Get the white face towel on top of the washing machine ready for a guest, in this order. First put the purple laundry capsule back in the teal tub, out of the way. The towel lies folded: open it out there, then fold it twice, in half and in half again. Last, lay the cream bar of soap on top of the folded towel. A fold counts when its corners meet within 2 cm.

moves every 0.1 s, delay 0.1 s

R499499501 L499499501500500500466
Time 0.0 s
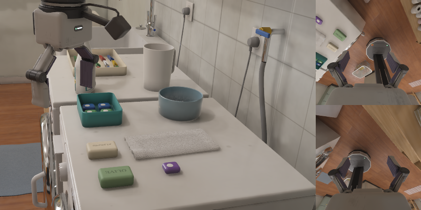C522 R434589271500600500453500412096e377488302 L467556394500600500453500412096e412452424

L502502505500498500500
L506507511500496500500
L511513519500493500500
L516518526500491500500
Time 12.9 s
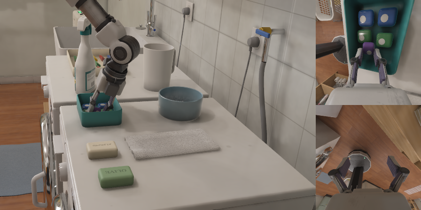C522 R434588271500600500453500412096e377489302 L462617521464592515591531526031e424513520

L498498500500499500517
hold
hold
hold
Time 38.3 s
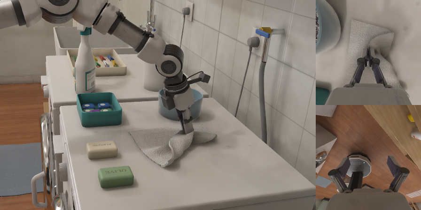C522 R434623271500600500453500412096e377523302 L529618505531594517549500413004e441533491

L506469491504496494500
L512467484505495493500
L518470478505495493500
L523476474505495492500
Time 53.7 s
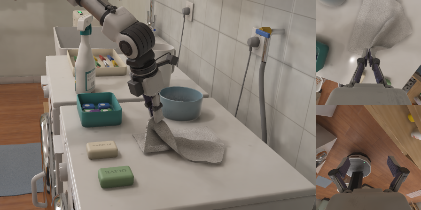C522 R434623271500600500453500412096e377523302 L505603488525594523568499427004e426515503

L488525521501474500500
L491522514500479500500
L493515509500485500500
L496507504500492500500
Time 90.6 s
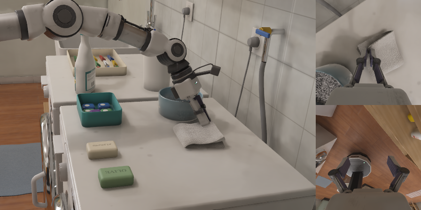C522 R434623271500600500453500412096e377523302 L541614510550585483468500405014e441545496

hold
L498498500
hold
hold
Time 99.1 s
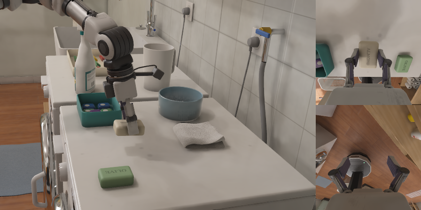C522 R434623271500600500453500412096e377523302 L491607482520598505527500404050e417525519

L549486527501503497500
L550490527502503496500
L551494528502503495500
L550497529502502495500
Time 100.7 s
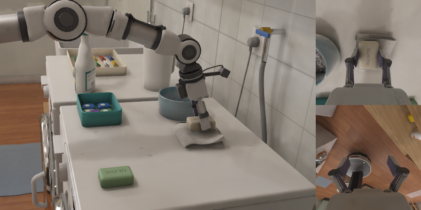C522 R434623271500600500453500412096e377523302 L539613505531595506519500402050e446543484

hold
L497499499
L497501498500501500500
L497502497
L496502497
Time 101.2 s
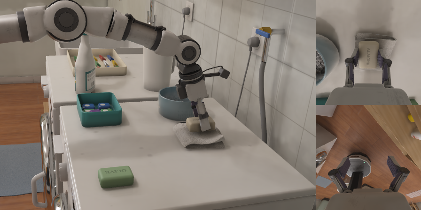C522 R434623271500600500453500412096e377523302 L538614505531595506519500402050e446544484

L496502498
L497501499
L497502500
L497498499
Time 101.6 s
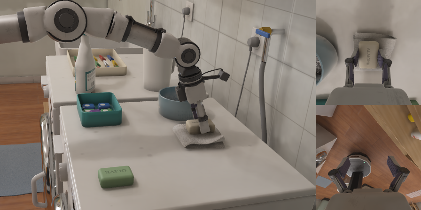C522 R434623271500600500453500412096e377523302 L538615504531595506518500402050e446544484

hold
hold
hold
hold
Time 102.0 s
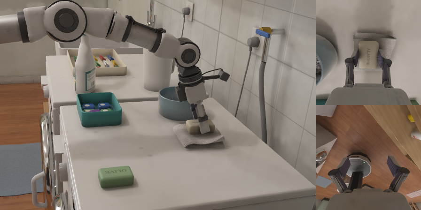C522 R434623271500600500453500412096e377523302 L538615504530595506518500402050e446544484

hold
L497498500500500500523
hold
hold
hold
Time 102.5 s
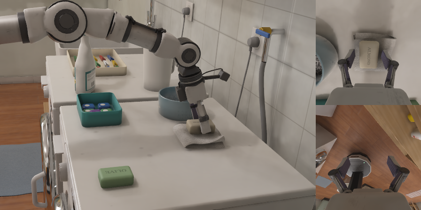C522 R434623271500600500453500412096e377523302 L538615505530595506518500402073e447544484

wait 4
L497498498
L497498497
hold
hold
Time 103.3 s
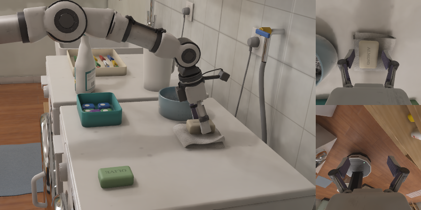C522 R434623271500600500453500412096e377523302 L538615504530595505518500402073e446544484

hold
L496492500
L496485499
L495475497
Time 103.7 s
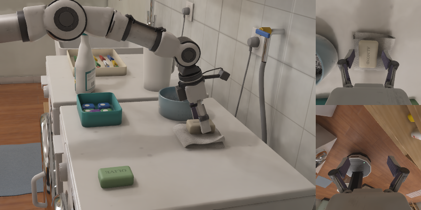C522 R434623271500600500453500412096e377523302 L538614504530595506518500402073e446543484

L493469493
L490463484500501502500
L486461473500502504500
L483466462499503507500
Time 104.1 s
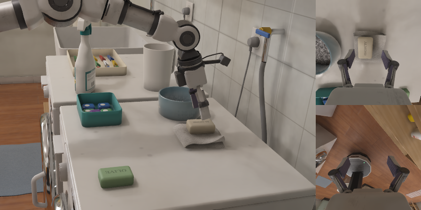C522 R434623271500600500453500412096e377523302 L536601500529596505517500402073e444534485

L481473455499504508500
L480478451499504509500
L481480451499504509500
L482482455498504509500
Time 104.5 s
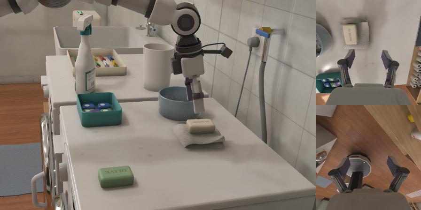C522 R434623271500600500453500412096e377523302 L529591483519598504513501401073e441522481

L484484460498503508500
L486487468499502506500
L489490476499502504500
L493494486
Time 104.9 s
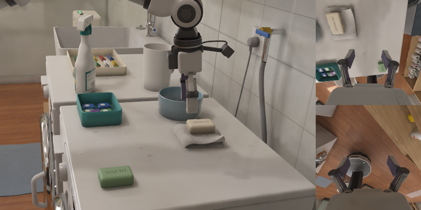C522 R434623271500600500453500412096e377523302 L524585468511599502509501400073e440516473

hold
L498499499
hold
hold
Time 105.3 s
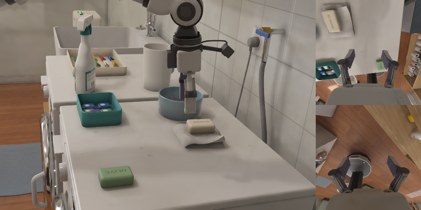C522 R434623271500600500453500412096e377523302 L523584466509600501508501400073e440514472

hold
hold
hold
L499499500
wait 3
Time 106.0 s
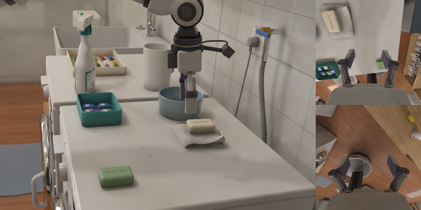C522 R434623271500600500453500412096e377523302 L523585466509600501508500400073e440515471

hold
hold
hold
hold
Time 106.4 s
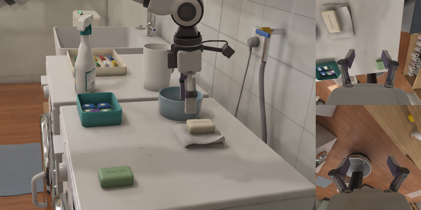C522 R434623271500600500453500412096e377523302 L523584466509600501508500400073e440515471

hold
hold
hold
hold
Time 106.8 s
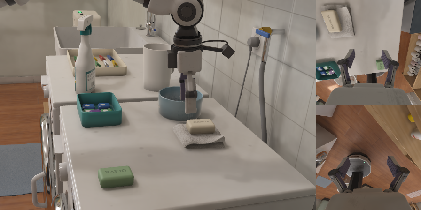C522 R434623271500600500453500412096e377523302 L523584466509600501508500400073e440515471

done
